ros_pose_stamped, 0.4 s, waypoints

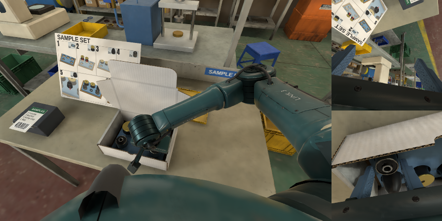R 365 -66 52, 26 -15 -95, 52 85 0, 48. L 562 264 456, 60 18 -78, -27 96 1, 110. Base. Head -17 49. Camera 104 -23 550, 63 -20 -75, -30 -96 0
right_pose: {position: {x: 0.3647, y: -0.0656, z: 0.0524}, orientation: {x: 0.268, y: 0.952, z: -0.039, w: 0.145}}
right_gripper: {position: 0.0483}
left_pose: {position: {x: 0.5624, y: 0.2635, z: 0.4563}, orientation: {x: -0.130, y: 0.934, z: 0.049, w: 0.330}}
left_gripper: {position: 0.1100}
base: {forward: 0.0000, left: 0.0000, turn_left: 0.000}
head: {pan: -0.301, tilt: 0.849}

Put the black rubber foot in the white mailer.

right_pose: {position: {x: 0.3616, y: -0.0908, z: 0.1105}, orientation: {x: 0.255, y: 0.955, z: -0.037, w: 0.147}}
right_gripper: {position: 0.0533}
left_pose: {position: {x: 0.5623, y: 0.2635, z: 0.4563}, orientation: {x: -0.130, y: 0.934, z: 0.049, w: 0.330}}
base: {forward: -0.0001, left: 0.0003, turn_left: 0.000}
